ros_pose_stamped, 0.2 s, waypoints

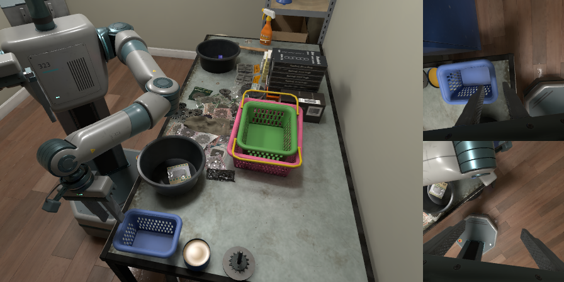R 484 -159 407, 0 0 -100, 0 -100 0, 128. L 665 -68 146, 13 14 -98, -67 -72 -19, 42. Camera 1129 -37 834, -58 39 -71, 56 83 0
right_pose: {position: {x: 0.4842, y: -0.1591, z: 0.4074}, orientation: {x: -1.000, y: 0.000, z: 0.001, w: 0.000}}
right_gripper: {position: 0.1280}
left_pose: {position: {x: 0.6655, y: -0.0682, z: 0.1456}, orientation: {x: -0.926, y: 0.366, z: -0.034, w: 0.089}}
left_gripper: {position: 0.0423}

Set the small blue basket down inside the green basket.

right_pose: {position: {x: 0.4842, y: -0.1590, z: 0.4074}, orientation: {x: -1.000, y: 0.000, z: 0.000, w: 0.000}}
left_pose: {position: {x: 0.6691, y: -0.0644, z: 0.1179}, orientation: {x: -0.926, y: 0.366, z: -0.034, w: 0.089}}
